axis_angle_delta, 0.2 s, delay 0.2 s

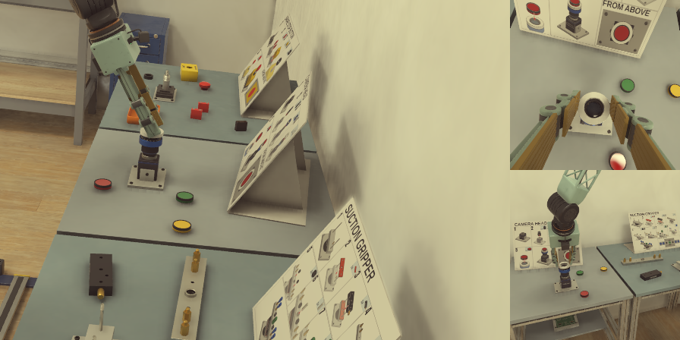R 680 -476 157, -1 -50 -86, -100 2 0, 55. Camera -1136 -577 856, 91 -9 -40, -3 -99 14

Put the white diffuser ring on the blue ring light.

position: 0.0 0.0 -0.9; rotation: 0.61 -0.76 0.22 0.1; gripper: 4.6
